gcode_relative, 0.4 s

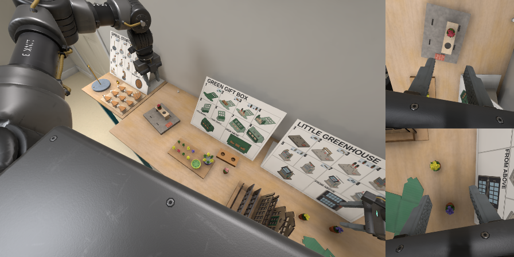R 373 -448 166, 3 21 -98, 100 -1 3, 58. L 568 464 282, 1 0 -100, 93 -38 1, 44. Base. Head 25 57. Camera 113 29 780, 49 23 -84, 43 -90 0

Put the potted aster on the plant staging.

T1 G91 G1 X-13.6 Y-60.3 Z-51.7 A1.3 B1.3 C-7.6 S58.2
